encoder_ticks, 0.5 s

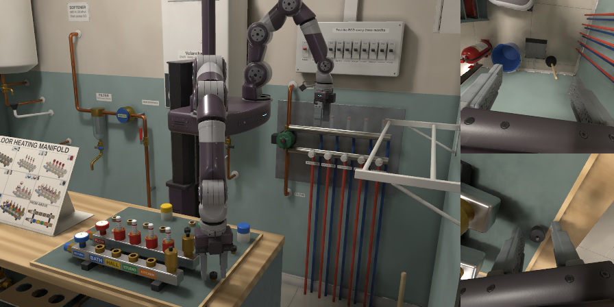R joints 56 70 28 49 0 33 -6, 324 -586 897, 0 0 -100, 77 64 0, 40. L joints 15 2 33 120 0 26 -15, 324 256 1153, 0 0 -100, 0 100 0, 94. Torso joints 912. Base. Camera 847 -1416 1505, -48 83 -28, 87 50 0
2690,2845,2372,2604,2046,2420,1978,40,2216,2066,2419,3412,2049,2343,1879,94,912,0,0,2048

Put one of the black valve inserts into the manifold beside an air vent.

2691,2840,2375,2608,2048,2415,1975,0,2215,2066,2419,3412,2049,2343,1880,94,912,0,0,2048
